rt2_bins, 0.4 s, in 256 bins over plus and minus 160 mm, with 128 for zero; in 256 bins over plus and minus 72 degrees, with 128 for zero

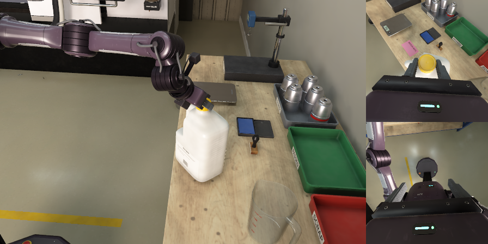R 307 -26 661, 0 0 -100, 0 -100 0, 110. L 739 193 269, 47 54 -70, 75 -66 -1, 46. Camera 714 -591 795, -3 79 -61, 100 7 3

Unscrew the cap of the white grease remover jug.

0 128 128 128 128 128 128 0 129 127 129 128 129 157 171
